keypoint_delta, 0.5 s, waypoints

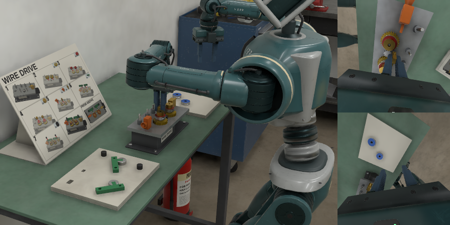R 162 605 1847, 0 100 0, 97 0 26, 45. L -12 700 1586, 0 100 0, -91 0 41, 10. Base. Camera 791, 1 41 91, 100 -3 0

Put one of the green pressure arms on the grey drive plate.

L501497500484500506512500494
